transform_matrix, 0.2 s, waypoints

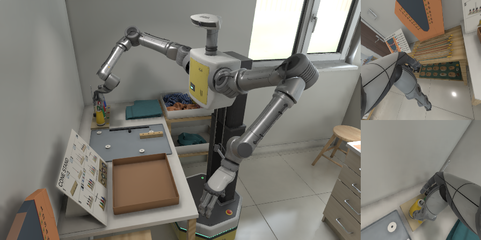R 633 -459 178, 26 8 -96, 37 -93 2, 37, tips 12 14 134, 16 87 135, 7 47 74, -11 45 67. L 377 618 213, 0 0 -100, -92 -40 0, 104, tips 9 10 133, 25 -112 135, 6 -113 135, -11 -113 131. Base. Camera 784 1187 948, -37 -79 -49, -91 42 2
right matrix: 0.891 0.373 0.258 0.633 0.364 -0.928 0.084 -0.459 0.270 0.019 -0.963 0.178; gripper: 0.037; thumb: 0.012 0.014 0.134; index: 0.016 0.087 0.135; middle: 0.007 0.047 0.074; ring: -0.011 0.045 0.067
left matrix: 0.398 -0.917 -0.001 0.377 -0.917 -0.398 -0.001 0.618 0.001 0.001 -1.000 0.213; gripper: 0.104; thumb: 0.009 0.010 0.133; index: 0.025 -0.112 0.135; middle: 0.006 -0.113 0.135; ring: -0.011 -0.113 0.131
base: 0.000 0.000 0.000

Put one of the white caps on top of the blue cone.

right matrix: 0.845 0.499 0.193 0.640 0.493 -0.866 0.082 -0.437 0.208 0.026 -0.978 0.161; thumb: 0.013 0.014 0.134; index: 0.016 0.087 0.136; middle: 0.007 0.047 0.079; ring: -0.011 0.044 0.071
left matrix: 0.398 -0.917 -0.001 0.378 -0.917 -0.398 -0.001 0.618 0.000 0.001 -1.000 0.213
